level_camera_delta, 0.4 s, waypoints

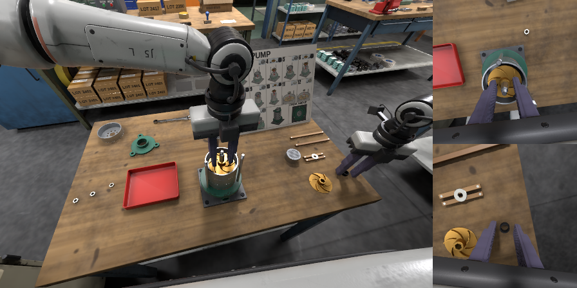R 439 485 280, 0 100 0, 98 0 -18, 35. L 15 360 245, 0 100 0, 98 0 21, 32. Base. Head -7 50. Camera 502, 0 77 64, 100 0 0

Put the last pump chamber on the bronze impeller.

L498450501 B500500500
